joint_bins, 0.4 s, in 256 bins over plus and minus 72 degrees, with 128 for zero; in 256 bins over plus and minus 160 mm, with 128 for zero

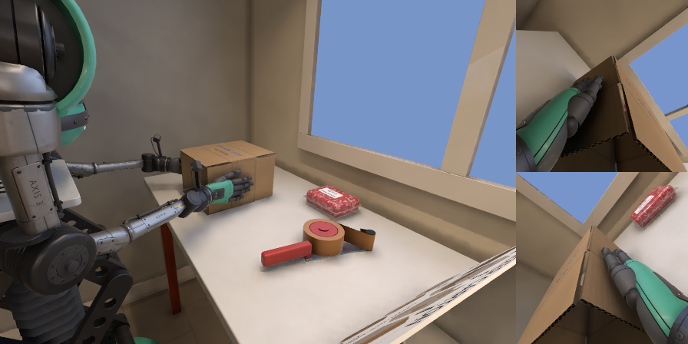R joints -5 -3 -26 89 -50 0 138, 479 78 105, 45 89 -5, 88 -45 -12, 31, tips 55 104 74, 27 145 95, 4 155 100, -17 145 98, -40 123 85. L joints -3 15 11 84 104 -48 -2, 492 219 105, 28 -96 -5, -95 -29 12, 31, tips 55 -104 74, 27 -145 96, 5 -156 99, -18 -147 95, -40 -124 84. Torso joints 348. Base. Camera 39 -647 435, 61 72 -34, 77 -64 1

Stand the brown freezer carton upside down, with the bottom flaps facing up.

153 166 97 160 188 73 128 73 129 129 128 128 127 128 129 127 129 128 127 128 128 128 128 121 152 116 161 95 140 202 75 128 128 128 128 128 128 128 130 129 128 130 131 128 129 129 128 128 128 128
